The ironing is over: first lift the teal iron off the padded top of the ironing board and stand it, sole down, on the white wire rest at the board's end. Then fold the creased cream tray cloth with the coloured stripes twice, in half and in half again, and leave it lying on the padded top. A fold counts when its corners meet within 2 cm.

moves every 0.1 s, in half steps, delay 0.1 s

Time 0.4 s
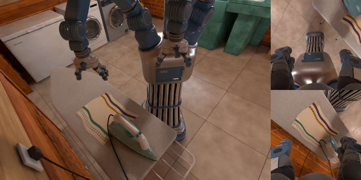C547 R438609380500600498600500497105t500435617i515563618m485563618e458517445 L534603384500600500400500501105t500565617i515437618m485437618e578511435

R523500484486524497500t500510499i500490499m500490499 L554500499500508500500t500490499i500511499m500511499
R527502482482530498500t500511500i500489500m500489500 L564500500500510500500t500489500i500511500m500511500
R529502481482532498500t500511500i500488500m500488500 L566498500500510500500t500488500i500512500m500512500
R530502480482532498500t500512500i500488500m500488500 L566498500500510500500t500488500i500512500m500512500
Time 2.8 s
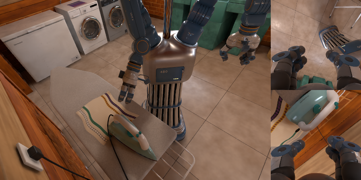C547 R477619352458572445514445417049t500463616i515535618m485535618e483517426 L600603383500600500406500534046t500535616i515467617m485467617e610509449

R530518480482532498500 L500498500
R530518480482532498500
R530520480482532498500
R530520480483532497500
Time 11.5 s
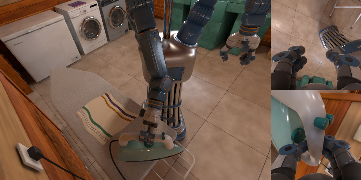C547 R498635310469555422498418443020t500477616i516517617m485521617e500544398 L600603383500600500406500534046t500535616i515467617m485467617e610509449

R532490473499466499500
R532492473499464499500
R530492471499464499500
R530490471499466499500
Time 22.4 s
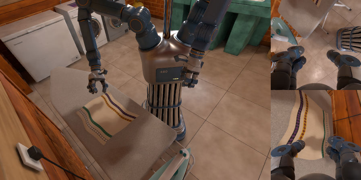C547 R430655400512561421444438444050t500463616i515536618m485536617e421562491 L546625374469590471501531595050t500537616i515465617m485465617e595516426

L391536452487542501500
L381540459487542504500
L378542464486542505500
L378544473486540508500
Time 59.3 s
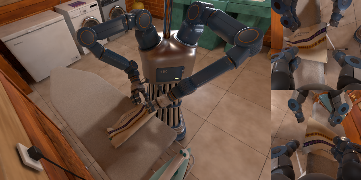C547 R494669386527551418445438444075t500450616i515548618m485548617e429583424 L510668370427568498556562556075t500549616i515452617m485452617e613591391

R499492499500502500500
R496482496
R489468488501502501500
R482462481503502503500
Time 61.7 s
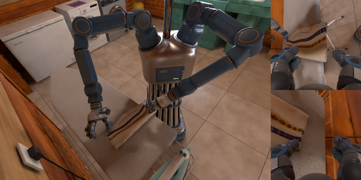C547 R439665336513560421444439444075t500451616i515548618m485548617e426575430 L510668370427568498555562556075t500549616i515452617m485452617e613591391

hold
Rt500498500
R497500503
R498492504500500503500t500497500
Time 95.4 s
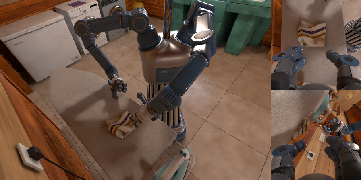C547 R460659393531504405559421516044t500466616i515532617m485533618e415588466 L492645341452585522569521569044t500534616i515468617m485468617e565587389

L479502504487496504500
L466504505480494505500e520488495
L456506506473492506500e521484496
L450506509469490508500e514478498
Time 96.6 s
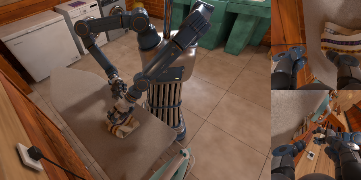C547 R460659393531504405559421516044t500466616i515532617m485533618e415588466 L462651345440572464551568552044t500534616i515468617m485468617e553569395

L465526495491498503500e420514546
L466526491e474546508
L478532491e509560483
L489532491e507552487
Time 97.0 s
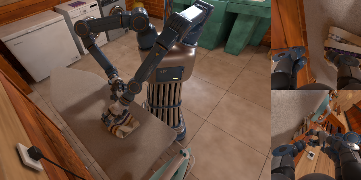C547 R460659394531504405559421516044t500466616i515532617m485533618e415588466 L455657345439569460549572549044t500534616i515468617m485468617e539572403

L492530494e500540497
L494530500e497534500
L497526500e494526503
L499522499e496524501
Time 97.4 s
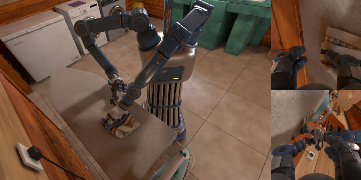C547 R460659394531504405559421516044t500466616i515532617m485533618e415588466 L453664344440569460549572549044t500534616i515468617m485468617e539582401

L497514497e499520499
Re500500500 L497512497e506522497
L494504494e510526493
L493502490e511530495
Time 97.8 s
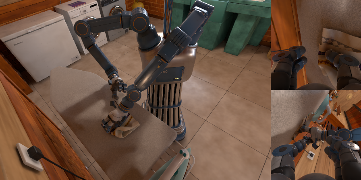C547 R460659394531504405559421516044t500466616i515532617m485533618e415588466 L452667343440569460549572549043t500533616i515468617m485468617e539587401

L490502487e507534499
L489502486e501534504
L493504490e501528504
L496502493e500520503
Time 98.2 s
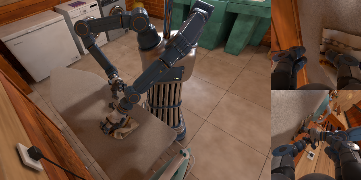C547 R460659394531504405559421516044t500466616i515532617m485533618e415588466 L451667340440569460549572549043t500533615i515468617m485468617e541594400

L497502494t500502501e497512503
Le499506501
hold
Lt500503501
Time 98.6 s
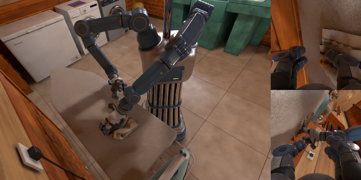C547 R460659394531504405559421516044t500466616i515532617m485533618e415588466 L450667340440569460549572549043t500533616i515468617m485468617e541596401

hold
L499500499
L499496499t500503501
L499488499t500503501
L500480500
L503468503t500501500
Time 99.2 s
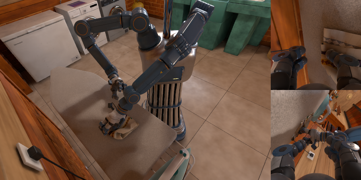C547 R460659393531504405559421516044t500466616i515532617m485533618e415588466 L450665339440569460549572549045t500535617i515468617m485468617e541595400

L506456503t500500499i500499500m500499500
L515452507503500497500t500505499i500494500m500494500
L529454511507502496500t500506499i500492500m500492500
L545458513514504495500t500506500
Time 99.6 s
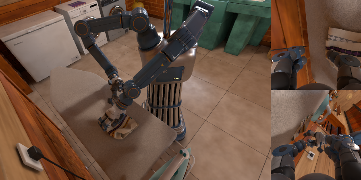C547 R460659393531504405559421516044t500466616i515532617m485533618e415588466 L453656341440570461550570550049t500537616i515465617m485465617e543585398

L559464516523506492500e577478465
L570468519529508489500
L577470520531510490500
L573474522530512491500
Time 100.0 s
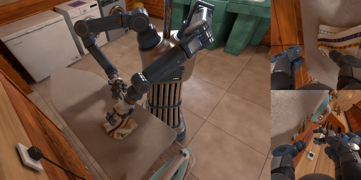C547 R460659393531504405559421516044t500466616i515532617m485533618e415588466 L466648344444579477557557559059t500542616i515460617m485460617e558578392

L566478520527510491500
L551484516520508492500
L534488509514506495500
L517492506509502497500
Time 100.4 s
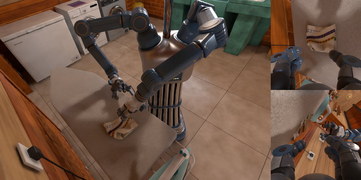C547 R460659393531504405559421516044t500466616i515532617m485533618e415588466 L479644348448585495564543564060t500542616i515460617m485460617e571576389

L507498502
hold
hold
L497500500t500499500
L492502500497500500500t500495500i500505500m500505500
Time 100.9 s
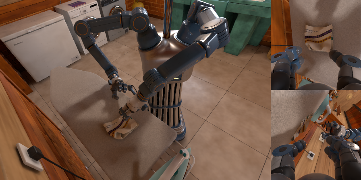C547 R460659393531504405559421516044t500466616i515532617m485533618e415588466 L481643348448586497564541565060t500542616i515460617m485460617e573576388

L482506498493498501500
L468512492484494504500t500495500m500505500
L454518489477490505500t500495500i500505500m500505500
L441522490472488505500t500498500i500502500m500502500e443492515
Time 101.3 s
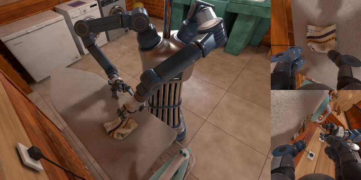C547 R460659393531504405559421516044t500466616i515532617m485533618e415588466 L477645347447585490562546563052t500538616i515463617m485463617e569576389

L434526488469488505500t500492498i500506499m500506499
L431526488469488508500t500498500i500501500m500501500
L434526488470488509500t500493498i500505499m500505499
L442528489476490506500t500502500i500500501m500500501
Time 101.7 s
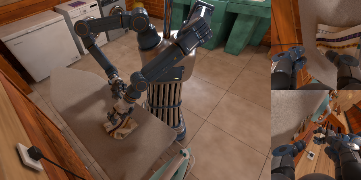C547 R460659393531504405559421516044t500466616i515532617m485533618e415588466 L463651344446578468555562557043t500532615i515467617m485467617e554574394

L451530489482492504500
L463532491486496502500t500503501m500499500
L475534491
L485534493
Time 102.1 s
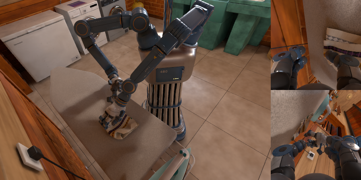C547 R460659393531504405559421516044t500466616i515532617m485533618e415588466 L452658342445570454550571550043t500533615i515467618m485468618e537579403

L493532496499498501500
L496526498
L497520500
L497512497
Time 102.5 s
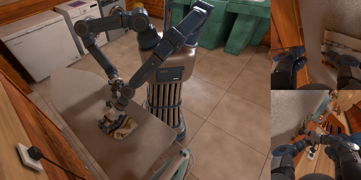C547 R460659393531504405559421516044t500466616i515532617m485533618e415588466 L449665341445569453549572549044t500534616i515467618m485468617e535589404

L496508496
L496502493
L495502491
L495502491
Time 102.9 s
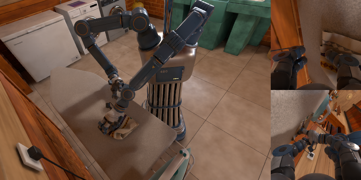C547 R460659394531504405559421516044t500466616i515532617m485533618e415588466 L449667341445569453549572549043t500533616i515467618m485468617e535593404

L496502493t500501500
L499496496
L499490499
L499482499t500502501
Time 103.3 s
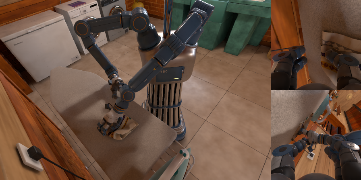C547 R460659394531504405559421516044t500466616i515532617m485533618e415588466 L448666339446570453549572549043t500533616i515467618m485468617e535596405

L501472501t500501500
L504462504
L510456505501500499500t500502500i500497500m500497501
L522456509506502497500t500507500i500492499m500492500
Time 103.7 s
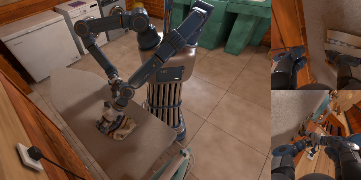C547 R460659393531504405559421516044t500466616i515532617m485533618e415588466 L448661339445569453549572549045t500535616i515467618m485468617e536589403

L536458512510504496500t500507500
L552462514519504493500m500494500
L563466517524506491500i500497500
L570470519529510489500e589486460
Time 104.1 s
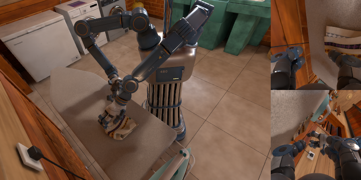C547 R460659393531504405559421516044t500466616i515532617m485533618e415588466 L456652342447574460552566554057t500541616i515461617m485461617e545576398

L574472520531512490500
L570476519529510489500
L559480516526508489500
L541486511520506492500
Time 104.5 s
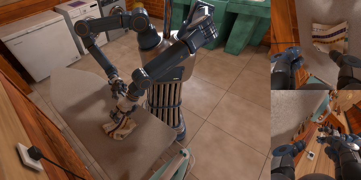C547 R460659393531504405559421516044t500466616i515532617m485533618e415588466 L472645346451585480561550562059t500542616i515460617m485460617e562573391

L525492509513504496500
L513496505
L504498502503502500500
hold
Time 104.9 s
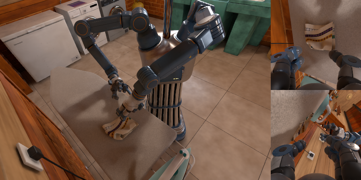C547 R460659393531504405559421516044t500466616i515532617m485533618e415588466 L478643347454588490564541565060t500542616i515460617m485460617e567573390

hold
R498492504501502499500t500497500i500503500m500503500 L504496502t500503500i500497500m500497500
R496482507503502494500t500492500i500509500m500508500 L511490503t500508500i500492500m500491500
R494470511507504487500t500486500i500514500m500513500 L521482508t500512500i500488500m500487500
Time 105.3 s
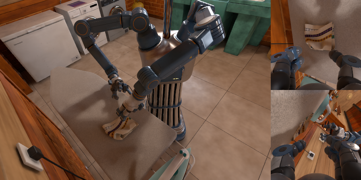C547 R460658394531504405558420515044t500466616i515533617m485533618e415587466 L478643347454588491565541564060t500542616i515459617m485460617e568573390

R493458515509506483500t500483500i500518500m500517500 L529478511
R490448518512506481500t500485500i500515500m500515500 L536472512t500507500
R487442521513508476500 L539468512i500496500
R487438524513508476500 L541466514
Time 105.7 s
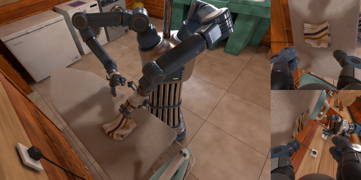C547 R458650397528508404549413507074t500451616i515548618m485547618e415576469 L485638349454588491565541565082t500553616i515449618m485448618e575567390

R487440521513508476500 L541466514
R488446519512506478500 L535470514e539474507
R490454515510506482500 L529476511e534480507
R493466510506504489500 L522482506e524486505
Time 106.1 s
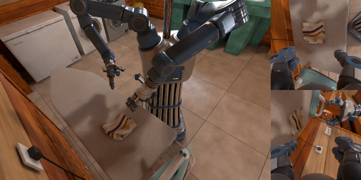C547 R455637402524513404532405495084t500446616i515553618m485552618e420558472 L493631352453588491564541565085t500554616i515447618m485447617e584559391

R496480507503502492500 L513488505e514490503
R498490504 L506494503e507496502
R499496501 Le503500500
hold
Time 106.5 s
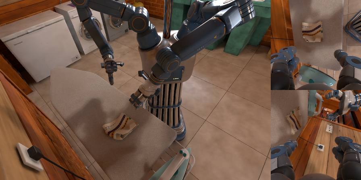C547 R454631403523516404525404490085t500445616i515553617m485553618e423550472 L497628353453588491565541565085t500554616i515447618m485447617e587557392

R500500500
hold
hold
hold
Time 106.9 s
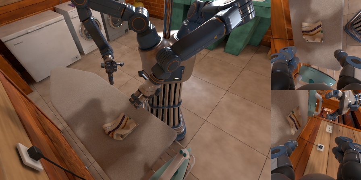C547 R454631403523515404525404491085t500445616i515553617m485553618e423550472 L497628353454588491565541565085t500554616i515447618m485447617e588557392

hold
hold
hold
hold
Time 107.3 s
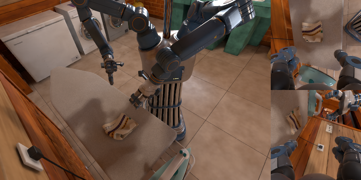C547 R454631403523515404525404491085t500445616i515553617m485553618e423550472 L497628353454588491565541565085t500554616i515447618m485447617e587557392

done
